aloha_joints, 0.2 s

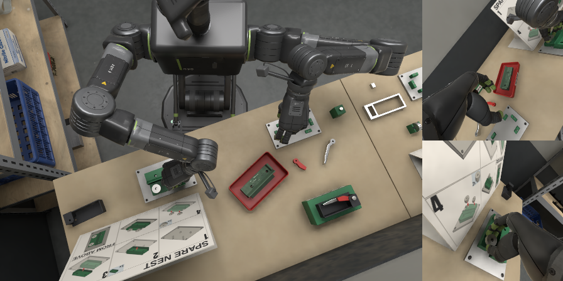R joints 129 8 -116 97 98 -98 148, 485 -64 50, 0 1 -100, 36 -93 0, 18, tips 12 30 124, 26 61 125, 7 66 125, -10 43 56, -22 42 51. L joints 139 74 -80 140 101 -95 63, 331 247 192, 0 0 -100, -100 7 0, 52, tips 15 -13 124, 23 -80 125, 6 -81 125, -10 -41 66, -21 -39 59. Torso joints 178. Base. Camera 574 45 1009, -23 0 -97, -1 100 0
[2.422, 1.293, -1.388, 2.436, 1.762, -1.663, 1.097, 0.54, 0.015, -0.013, 0.124, 0.023, -0.080, 0.125, 0.006, -0.081, 0.125, -0.010, -0.041, 0.066, -0.021, -0.039, 0.059, 2.256, 0.131, -2.024, 1.689, 1.718, -1.719, 2.582, 0.19, 0.012, 0.030, 0.124, 0.026, 0.061, 0.125, 0.007, 0.066, 0.125, -0.010, 0.043, 0.056, -0.022, 0.042, 0.051, 0.178, 0.000, 0.000, 0.000]

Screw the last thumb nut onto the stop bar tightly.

[2.421, 1.293, -1.388, 2.437, 1.761, -1.663, 1.097, 0.54, 0.015, -0.013, 0.124, 0.023, -0.080, 0.125, 0.006, -0.081, 0.126, -0.010, -0.041, 0.067, -0.021, -0.039, 0.059, 2.256, 0.134, -2.024, 1.687, 1.724, -1.725, 2.585, 0.03, 0.028, 0.068, 0.106, 0.021, 0.045, 0.118, 0.005, 0.044, 0.115, -0.010, 0.043, 0.055, -0.021, 0.041, 0.051, 0.178, 0.000, 0.000, 0.000]
